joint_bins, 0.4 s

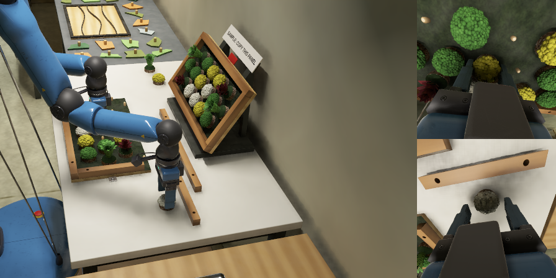R joints 38 25 72 0 -96 -38, 480 -524 39, 0 0 -100, 1 -100 0, 72. L joints -49 6 97 0 -103 49, 341 -79 33, 1 0 -100, 1 -100 0, 53. Torso joints 735. Base. Camera 172 -1651 1027, 29 78 -55, 95 -30 8

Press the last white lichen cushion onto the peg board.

128 130 113 128 140 128 167 128 128 125 128 131 128 106 128 128 128 128
